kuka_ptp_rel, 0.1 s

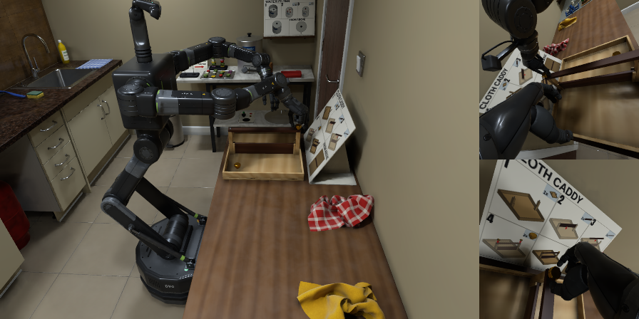R joints 85 -6 -85 49 46 -79 75, 635 54 162, 0 0 -100, 96 -29 0, 20, tips 15 22 124, 15 72 125, 6 43 73, -10 39 63, -21 39 58. L joints 96 57 -98 97 105 -51 -22, 499 215 189, 0 0 -100, -54 84 0, 69, tips 15 -5 125, 24 -89 125, 6 -89 125, -10 -41 66, -22 -39 60. Torso joints 333. Base. Camera 540 -1289 833, -11 84 -54, 99 11 -4

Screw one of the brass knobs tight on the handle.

R: GRIP(20.6)
R: SET_ring({ring_x 0.0, ring_y 1.0, ring_z 0.7})
